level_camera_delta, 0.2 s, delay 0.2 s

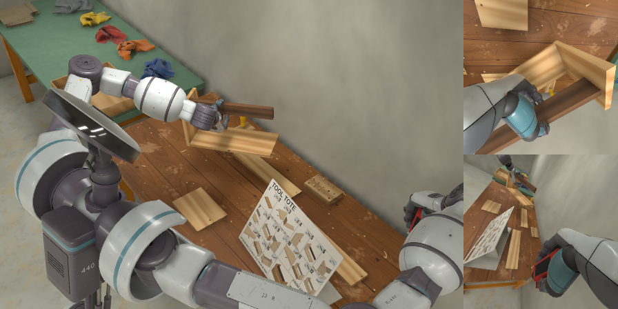R 515 1046 864, 0 100 -2, -16 1 99, 34, tips 7 29 151, 32 80 153, 7 88 154. L -56 1122 1567, 31 0 95, -10 -99 3, 43, tips 22 -28 153, 31 -91 155, 7 -92 154. Base. Camera 1500, -1 66 75, 100 1 0

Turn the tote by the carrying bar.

R499498499500500500485t511546484i498474488m499480492 L521525500496490486485t506454482i498538488m500518495 B500500500
